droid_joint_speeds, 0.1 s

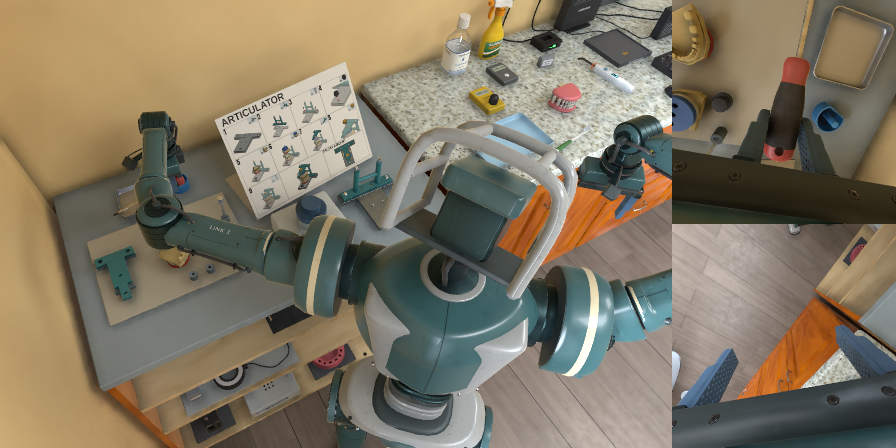R joints -23 128 32 114 -56 80 -141, 384 -289 288, 0 0 -100, 0 100 0, 110. L joints 78 91 -82 64 -93 84 106, 327 713 137, 1 10 -99, 74 67 8, 32. Torso joints 465. Base. Camera -407 80 1119, 58 15 -80, 25 -97 1

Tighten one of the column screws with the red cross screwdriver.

[0.00, 0.00, 0.00, 0.00, 0.00, 0.00, 0.00, 0.00, 0.34, 0.12, 0.57, 0.16, 0.28, 0.80, -0.14, 0.76, 0.000, 0.000, 0.000, 0.00]
